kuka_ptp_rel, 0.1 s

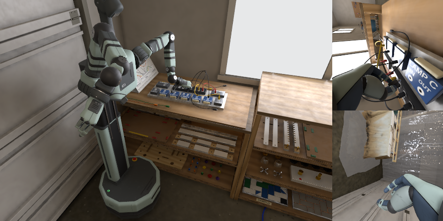R joints 158 -6 -35 99 41 -38 -17, 353 -529 528, -55 -32 -77, 51 -86 0, 11, tips 13 22 104, 13 56 105, 6 37 62, -8 34 55. L joints 139 71 -32 124 -20 71 -97, 291 541 118, -13 68 -72, -97 -24 -5, 1, tips 14 -30 104, 13 -50 105, 5 -38 53, -9 -36 47. Torso joints 840. Base. Camera 864 -879 996, -39 71 -58, 89 46 -3

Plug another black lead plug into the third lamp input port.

R: PTP_REL {A1 0.08, A2 -0.03, A3 0.00, A4 0.08, A5 0.00, A6 0.02, A7 0.00}
R: GRIP(11.1)
L: PTP_REL {A1 -1.13, A2 0.60, A3 1.81, A4 -0.06, A5 0.73, A6 1.51, A7 -0.94}
L: GRIP(0.0)
